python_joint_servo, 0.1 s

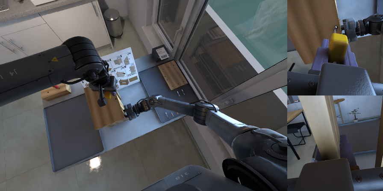R joints 25 18 -65 60 -33 43 9, 389 89 191, 2 100 0, 100 -2 0, 20. L joints 108 14 -112 100 -70 15 151, 458 41 423, 0 0 -100, -42 -91 0, 26. Torso joints 659. Base. Camera 209 -21 964, 30 -13 -94, -40 -92 0
right.servo_j([0.437, 0.307, -1.131, 1.046, -0.574, 0.759, 0.156])
right.gripper.move(0.020)
left.servo_j([1.887, 0.241, -1.957, 1.746, -1.216, 0.254, 2.627])
left.gripper.move(0.026)
torso.move(0.659)
base.move(0.000, 0.000, 0.000)

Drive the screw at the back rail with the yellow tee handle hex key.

right.servo_j([0.437, 0.306, -1.132, 1.045, -0.575, 0.763, 0.156])
right.gripper.move(0.000)
left.servo_j([1.902, 0.235, -1.996, 1.759, -1.173, 0.254, 2.375])
left.gripper.move(0.000)
